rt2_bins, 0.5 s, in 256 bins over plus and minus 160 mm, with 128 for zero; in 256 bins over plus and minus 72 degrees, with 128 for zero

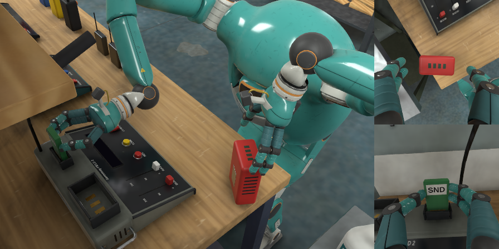R 690 -100 137, 100 -1 -4, -1 -100 0, 41, tips 0 -29 145, 12 29 146, -12 29 146. L 383 205 173, 27 -17 -95, -54 -84 0, 120, tips 0 69 145, 12 -68 147, -12 -67 147. Camera 824 528 746, -45 -55 -70, -78 63 0

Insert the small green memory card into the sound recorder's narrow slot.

0 128 128 114 128 128 128 201 128 128 128 128 128 128 128 128 128 128 128 128 128 128 128 12 128 128 128 128 128 128 128 128 128
